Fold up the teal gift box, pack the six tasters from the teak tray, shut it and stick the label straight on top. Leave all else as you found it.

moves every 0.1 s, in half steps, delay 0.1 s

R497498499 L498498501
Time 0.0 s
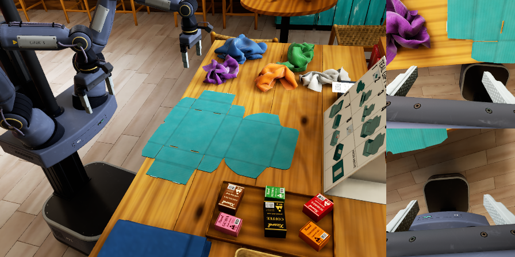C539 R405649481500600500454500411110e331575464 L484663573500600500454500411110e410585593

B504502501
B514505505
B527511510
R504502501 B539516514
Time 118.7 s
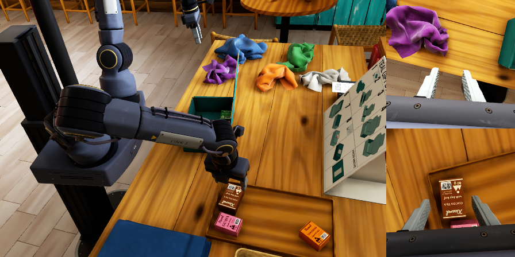C539 R511680408511597523590500456070e439585376 L492644581518598498487500401040e414553562

R498498500
hold
R498502500500500500497
R498520498e506518490
R498540496500498500507
R498552496
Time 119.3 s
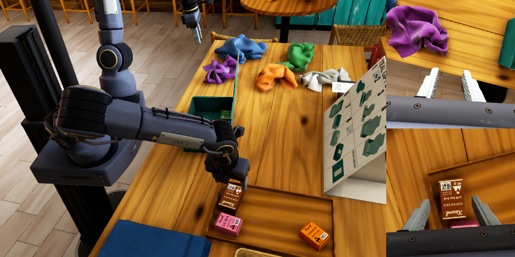C539 R511682408511597523590500456069e439586375 L492644581518598498487500401040e414553562

R496556496
R496550498
R496540500
R496520500
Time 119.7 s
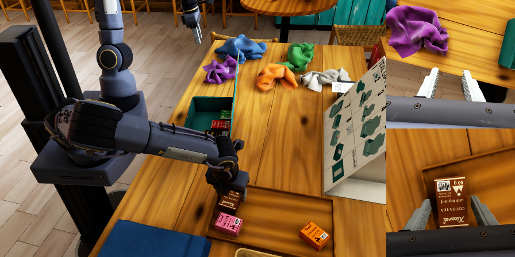C539 R511693408511597523590500457067e443592373 L492644581518598498487500401040e414553562

hold
hold
R498498500500500500476
hold
hold
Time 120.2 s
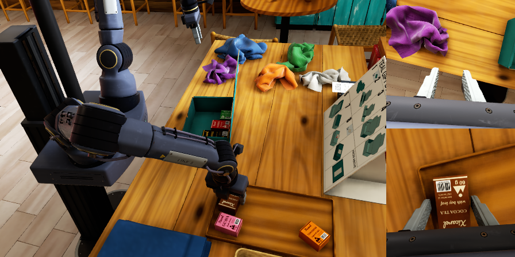C539 R510696408511597523590500457067e444593373 L492644581518598498487500401040e414553562

hold
hold
hold
R498494500
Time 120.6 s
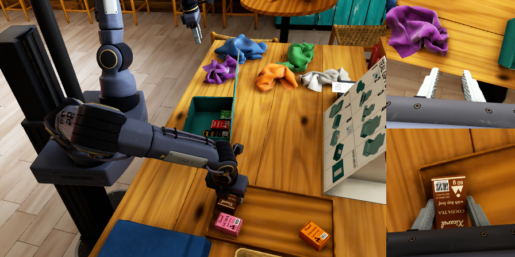C539 R510696408511597523590500457051e444593373 L492644581518598498487500401040e414553562

R498474500
R498448500500500500490
R502424500
R502420500
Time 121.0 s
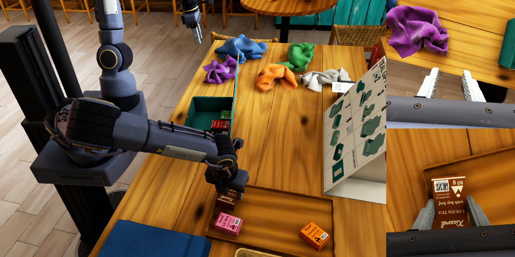C539 R510689408511597523590500457051e442590373 L492644581517598498487500401040e414553562

R502446502
R500480502
hold
R498498500
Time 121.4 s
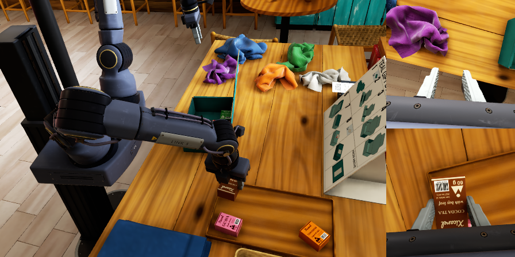C539 R511680408511597523590500457051e439585375 L492644581517598498487500401040e414553562

hold
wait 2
R492472508500506500500
R484448520500512500500
R467450539498522502500
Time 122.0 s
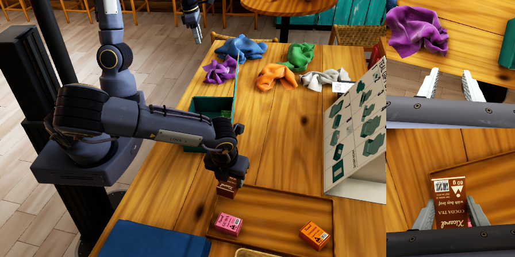C539 R510676409511597523589500455051e438584376 L492644581517598498487500401040e414553562

R453472553498532504500
R453486561498536504500
R457490563498536502500
R460492571498538502500
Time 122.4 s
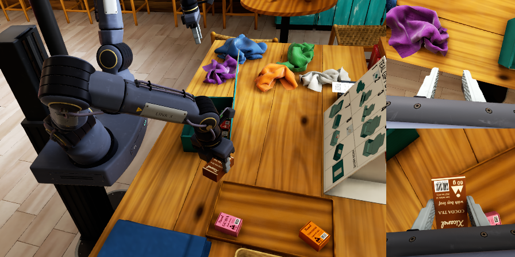C539 R501671420514597518576501435051e432573383 L492644581517598498487500401040e414553562

R464492575498538502500e501470542
R468492585498538500500
R470494593500538500500
R474496595500538500500
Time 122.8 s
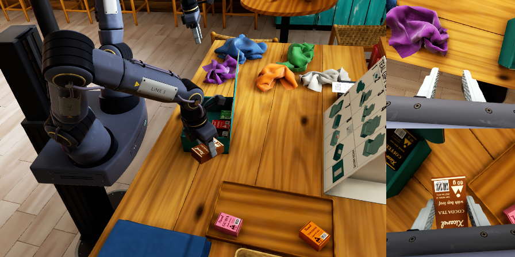C539 R494670437518598512556500417051e432566393 L492644581517598498487500401040e414553561

R478498602500538500500
R486496602500536500500
R492496604500534500500
R498496604500530500500
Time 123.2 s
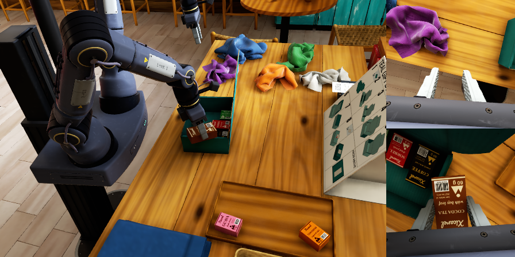C539 R491669458520598506532499405051e438562407 L492644581517598498487500401040e414553561

R500498610500528498500
R504500608500528498500e540512585
R506504608502528498500e538518589
R510506606502526496500e532522591
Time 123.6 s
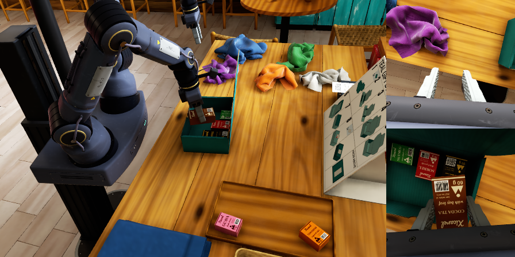C539 R492669482522598501511499401051e447563425 L492644581518598498487500401040e414552561

R512504602502524496500e524524591
R510498602502524496500e518526590
R508500600502526496500e514528590
R506520582500520496500e512534580
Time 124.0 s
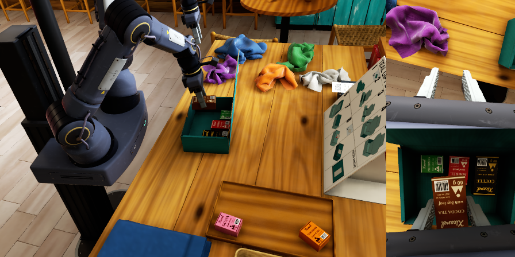C539 R494670504524597498492499400051e452568445 L492644581518598498487500401040e414552561

R505538556500514496500e513536564
R501530530
R500508510502502498500
R498498498
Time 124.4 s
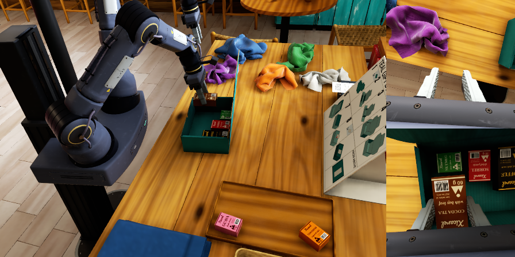C539 R495676515525597495483499401051e455574458 L492644581517598498487500401040e414553562

hold
R498502498
R500526500
R500554500
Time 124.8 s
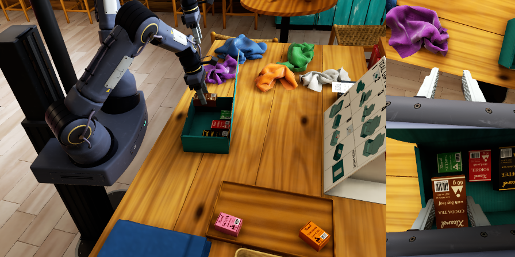C539 R495677515526597496483500401051e455574458 L492644581518598498487500401040e414553562

R500570498
R500568496
R500558496
R500546498500502500514
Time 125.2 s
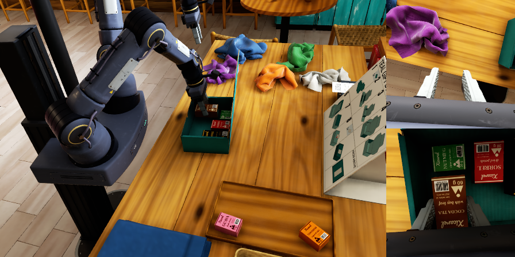C539 R496691515525597496483500401051e458581463 L492644581517598498487500401040e414553562

R500526500500502500507
hold
hold
hold
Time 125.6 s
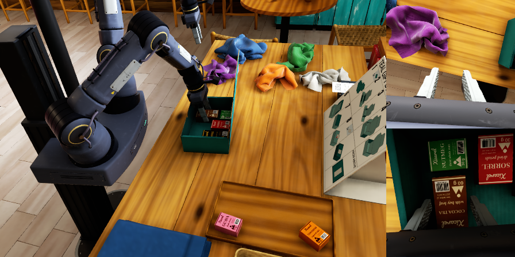C539 R496696515525597495483500402065e459584466 L492644581517598498487500401040e414553562

hold
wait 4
R498500496
hold
hold
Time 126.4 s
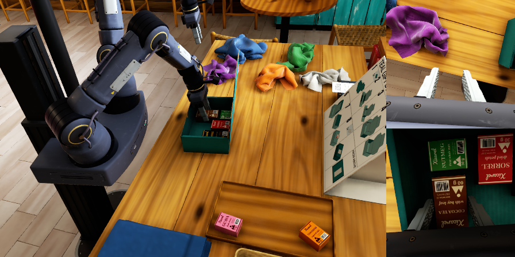C539 R496696515525597495483500402058e459584466 L492644581517598498487500401040e414553562

hold
R496468498
R496436496
R496410492e483456458
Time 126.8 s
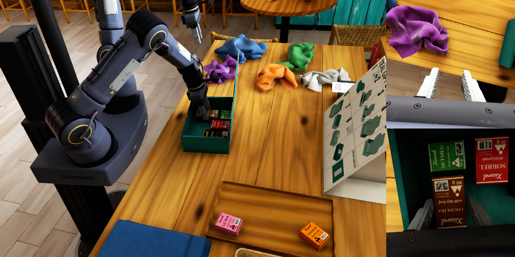C539 R496692514525597495483500402058e459583465 L492644581517598498487500401040e414553562

R496404484
R499426452
R500458418500502500505
R498482398500504500500
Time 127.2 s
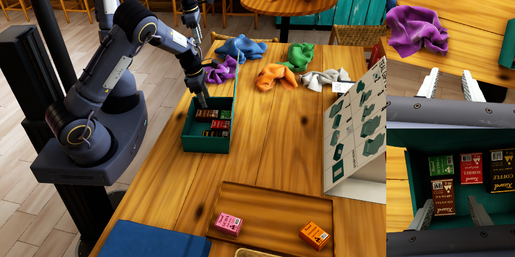C539 R496675508525597495483500402058e454573455 L492644581517598498487500401040e414553561

R496494390500504500500
R494498390500504500500
R494496394500504500504e482478428
R492492394500504500500
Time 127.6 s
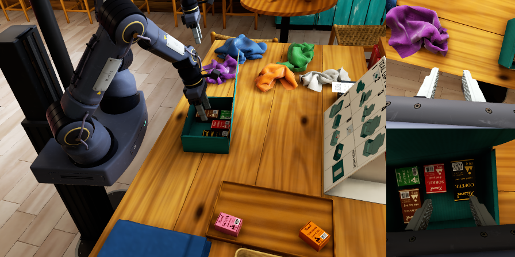C539 R495674485526597495480500402063e450566440 L492644581517598498487500401040e414553562

R492492396500504500500
R496494394498504500500
R498496392498504500500
R500498390500504500500
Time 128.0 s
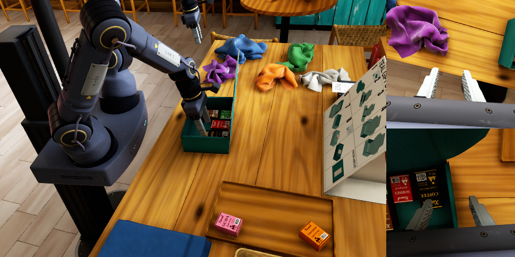C539 R495673463525597494477500403062e444561425 L492644581517598498487500401040e414553561

R502498388500506500500
R506500392500508500500
R508502394500506500505
R512504394500508500500
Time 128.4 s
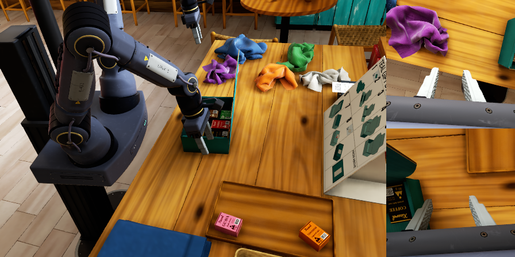C539 R496673440525597494473501404062e438560413 L492644581517598498487500401040e414553561

R516504396498508500500
R518504394498510500500e491512456
R516506394500510500500
R518506394500510500500
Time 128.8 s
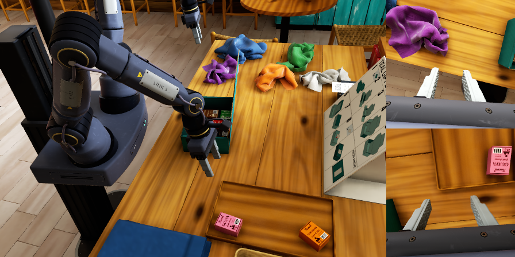C539 R499674418524597492467500406067e434561404 L492644581518598498487500401040e414553561

R522506394500510500500
R524510392500512500500
R524514400500512500503
R520518422498510500500
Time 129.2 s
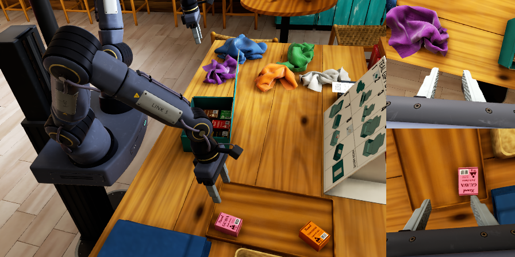C539 R504676395523597490460501408067e434565395 L492644581518598498487500401040e414552561

R511522446498506500500
R505516472
R500506490500502498503
R498498500500500498494
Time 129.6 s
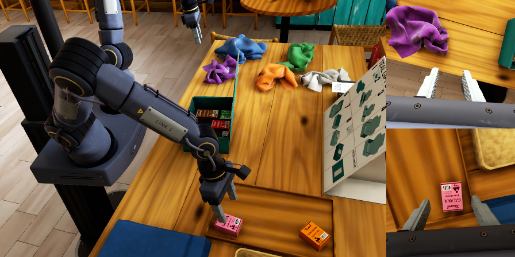C539 R507680385523597489456500410070e437569391 L492644581518598498487500401040e414552561

hold
hold
hold
hold
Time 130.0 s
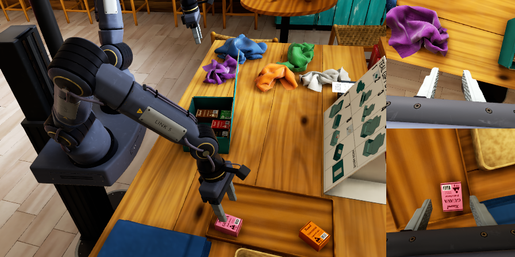C539 R507680385523597489456500410064e437569391 L492644581518598498487500401040e414552561

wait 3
R500498502
hold
R498498502
hold
hold
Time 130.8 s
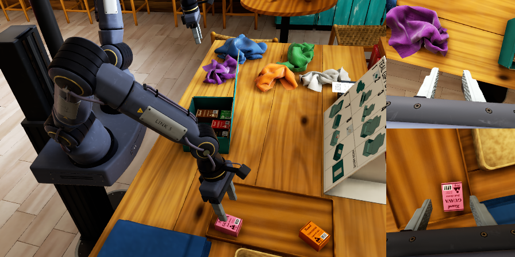C539 R507680386523597489456500410064e437569391 L492644581517598498487500401040e414552561

R496520498500500500503
R496542496
R494556496
R494556496
